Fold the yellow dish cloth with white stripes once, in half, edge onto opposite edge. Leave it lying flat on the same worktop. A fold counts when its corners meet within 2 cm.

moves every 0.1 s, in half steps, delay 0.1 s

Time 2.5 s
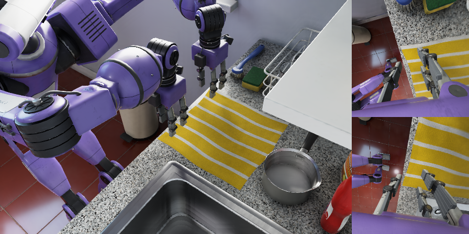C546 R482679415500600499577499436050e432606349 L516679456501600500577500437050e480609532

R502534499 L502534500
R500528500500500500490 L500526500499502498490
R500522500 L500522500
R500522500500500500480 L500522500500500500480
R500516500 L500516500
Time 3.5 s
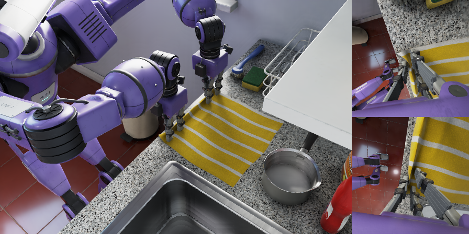C546 R482686415501600498576498435010e434610349 L516686456502600499577498436010e481609532

R497508503502500500495 L497508505501498502495
R498506501
R496506501
L497506503
R496506501 L497506505
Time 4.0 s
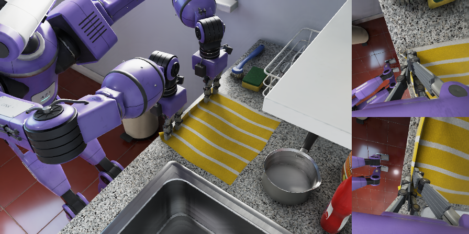C546 R482687415501600499576499436001e433610349 L516687457501600499577498436001e480609532

hold
R498498500 L499498504
R499484498 L499486504
R503468497 L502468499500500500500
R506454493e492470500 L506454493
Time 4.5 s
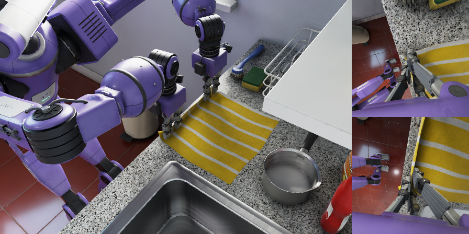C546 R482685415501600499576499436001e433610348 L516684457501600499577499437000e480610533

R514446487 L514448487
R524442479500498500500 L523448481
R532448473 L527452476
R534456472 L530460473
R524472479 L522474479
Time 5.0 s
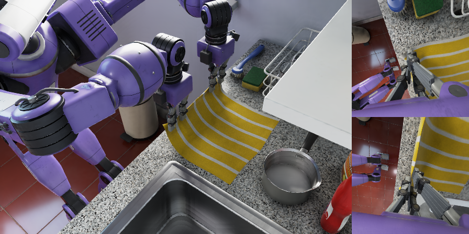C546 R487670410501600499577499436001e431603348 L521671453501600499577499437000e482607529

hold
R502498499
hold
R500500500
R503498497 L503498497500498500500
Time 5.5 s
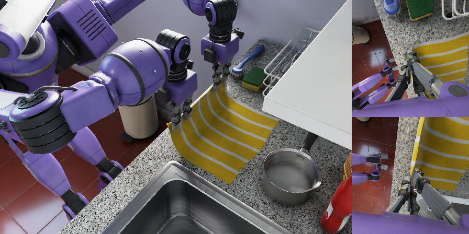C546 R490668408501600499577499436001e431602348 L523669451501600499577499437000e484606526

R521486483500498500500 L519488482
R540474463 L538478464500498500500
R557478446500498500500 L554480450e527478437
R570490437500498500500 L562490442500498500500e530480423
R572512436500496500500 L565512440e529486419
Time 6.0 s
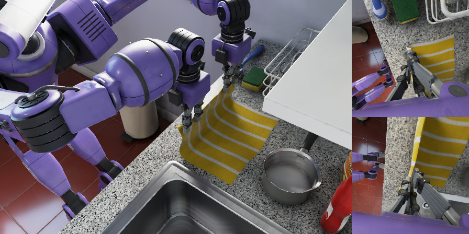C546 R501663398500600500578500437001e432603350 L534665441500600500579500438000e489601513

R571532440 L563528440499498498500e527492418
R559552447 L554546450500496498500e522504429
R546564458498498500500 L543556461
R530568473 L529558476
R518560486 L518552488
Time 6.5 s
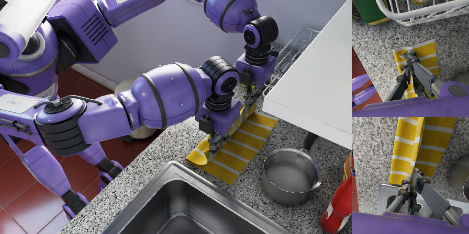C546 R516677385499600500579501439001e437613355 L547677429500600500580500440000e495602494

R507544496 L507540496
R502526499499500498514 L502524499499500498515
R500510502
R500500502500500500540 L500500502498500500540
R500494500500500500540 L500494502500500500540
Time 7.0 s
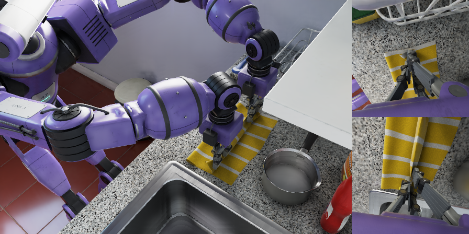C546 R517683384500600499579500439013e438617355 L548683428501600499580499440000e496603493

R500492500500500500540 L500492500500500500540
R500494500500500500535 L500494498500500500540
L500498500500500500540
L500500500500500500526
hold
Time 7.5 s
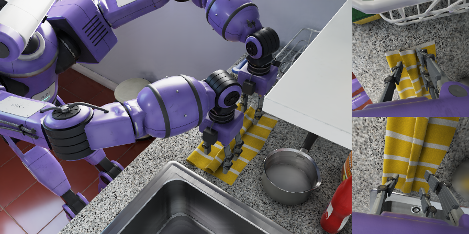C546 R517682384500600499579499439066e438616355 L548681428501600499580499440059e496603493

hold
hold
hold
R503506497499500496488 L502506499497500497487
R508512494496500493500 L508510494496500493500
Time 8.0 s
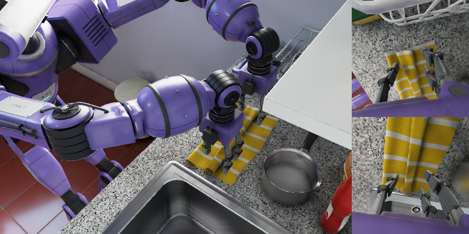C546 R517682384501600499579498439066e438616354 L548682428502600498580498440067e496603494

R518508486492500490500 L518508488492500490500
R525498482489500487500 L525500482489500487500
R528494478489500485500 L528496480489500485500
R528494480489500485500 L526494480489500485500
R526494480489500487500 L526494480489500487500
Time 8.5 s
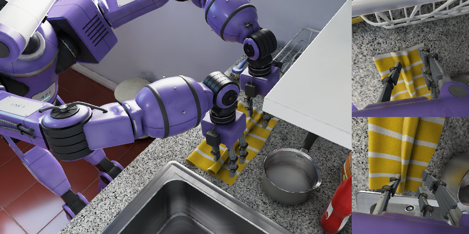C546 R524682379513599490578484440054e437615354 L554682423514599490579483440054e495603495

R523492481490500489500 L525492482490500489500
R520484485494500490500 L520484485494500492500
R515476489 L514474487495500495500
R506466493499500498500 L506466493
R498466501 L500468502
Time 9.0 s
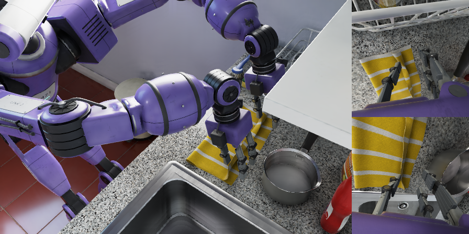C546 R528677376519597485577476441054e437612355 L559677420520597485577475442054e495602494

R498478501 L500478502
R500494502
hold
L500502500
hold
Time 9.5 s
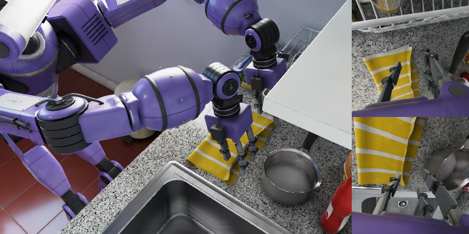C546 R528674376519597485577475441054e437611355 L559674420520597484577475442054e495601495

hold
hold
hold
hold
hold
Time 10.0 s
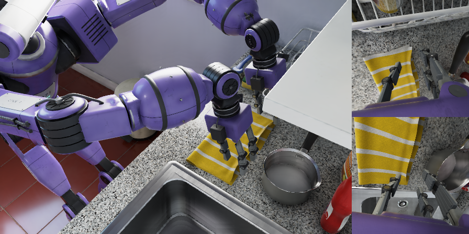C546 R528674376520597485577475441054e437611355 L559674420520597485577475442054e495601495

hold
R489498510501500502460 L493498502503500503460
R480498520505500505460 L486498507505500505460
R476502523506502508460 L479504511507500506460
R474512520506502508500 L475512516506500508460
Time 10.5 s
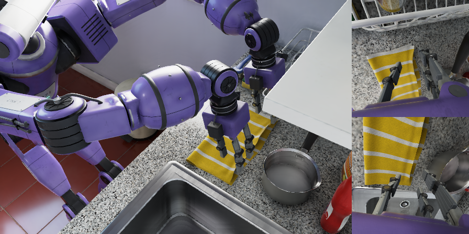C546 R525674379517598487577479440053e437610354 L557674421517598487578478441046e495601495

R482526514506500508460 L482526514506500508470
R493538504504500507475 L492536508504500507500e505514495
R503540497504500507500 L502538499505500505500e508518484
R513532491503500505500 L513534491503500505500
R523520483 L523520481501500502500
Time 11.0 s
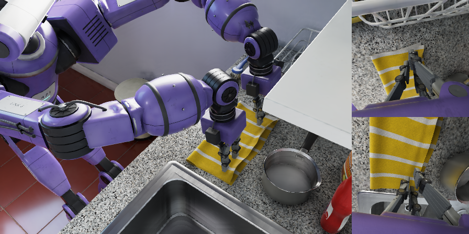C546 R523683380510599492578487439006e438616355 L555682422511599492579486440006e496604492

R529512476 L528510478
R526510480 L525510482
R518512486 L518514488
R510512492 L512510493
R505508495 L505506495
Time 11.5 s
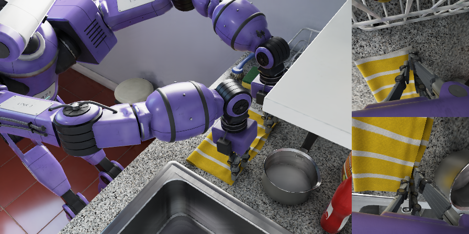C546 R529686376510599492578487439006e441620360 L560686418510599492579487440006e498607484

hold
hold
L502502500
hold
R500500498 L500498500
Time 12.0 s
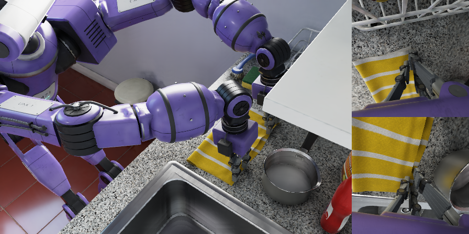C546 R529686376510599492578487439006e441620360 L561686418511599492579487440006e498607483

R500480500 L500480500
R497456503500500500540 L497456503500500500540
R487430511500500500540 L487430511500500500540
R472416520502500500540 L474416520500500500540
R460416529503500503540e480444482 L462418529503500503540
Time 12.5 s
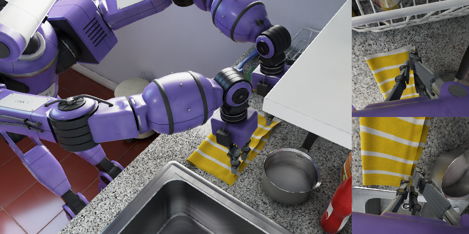C546 R527675377510599492578487439010e440615359 L559675419511599492579486440008e497603486

R450424535504500507540e477448484 L452426535504500507540
R449434537504500507540e481454487 L451434537504500507540
R456444534503500505540 L456442534505500505540
R472468522501500504540 L472466522503500503540
R490490508501500502540 L490490508501500502540
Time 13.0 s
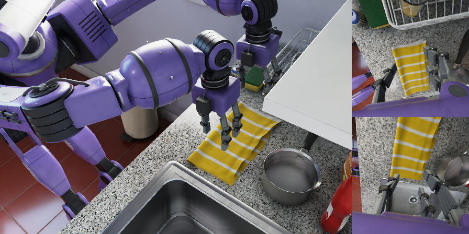C546 R514656386507600494579491439080e434601355 L546656429508600495579491440097e492597500

R502502500501500502540 L502502500501500502531
R502502499502500500528
hold
R498500500500500500500
hold
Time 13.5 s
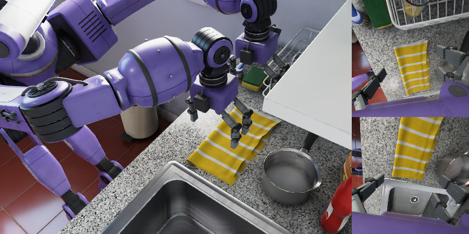C546 R514656386506600495579492439127e434601354 L546656429507600496580492440128e492597499

hold
hold
hold
hold
hold
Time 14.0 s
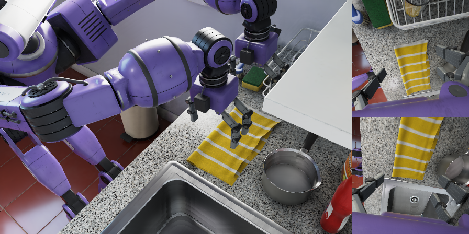C546 R514657386506600495579492439127e434601354 L546656429507600496580492440128e492597499

hold
hold
hold
hold
hold
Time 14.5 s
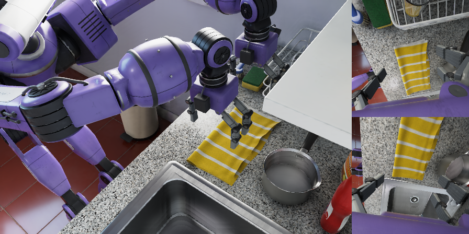C546 R514657386506600495579492439127e434601354 L546656429507600496580492440128e492597499

hold
hold
hold
hold
